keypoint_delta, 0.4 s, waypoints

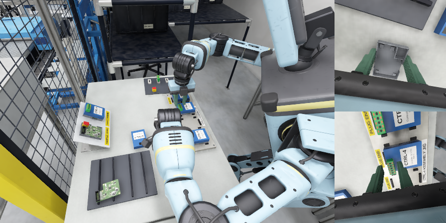R 79 547 619, 2 100 1, 98 -2 22, 29. L 19 610 374, 0 100 0, -27 0 96, 59. Base. Camera 624, 2 70 71, 100 -3 0

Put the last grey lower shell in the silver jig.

R465487588498500501498501499 L502487502502500491497500508 B500500500
